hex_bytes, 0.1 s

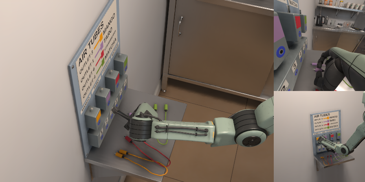R -2 1234 885, -38 89 26, 60 3 80, 1, tips 22 40 129, 29 66 130, 8 54 76, -14 51 68. Camera 1291, 1 77 64, 100 -1 0

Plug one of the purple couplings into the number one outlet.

7A379172C8608057E8FFF8018227EF8027E97EE800800800800800800
